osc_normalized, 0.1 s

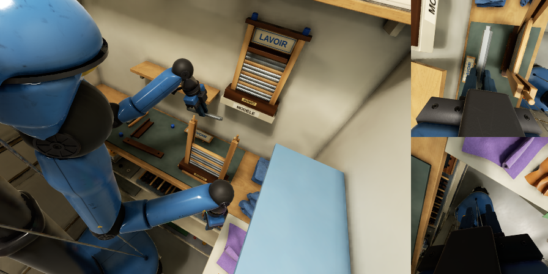R 321 -385 981, 0 0 -100, -58 -82 0, 26. L 574 -77 1186, 42 -22 -88, -89 -29 -35, 16. Base. Camera 39 -481 1696, 59 40 -70, 67 -73 15

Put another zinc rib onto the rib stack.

[0.000, 0.000, 0.000, 0.000, 0.000, 0.000, 0.44, -0.039, -0.135, 0.062, -0.007, 0.028, 0.001, 1.00, 0.000, 0.000, 0.000]
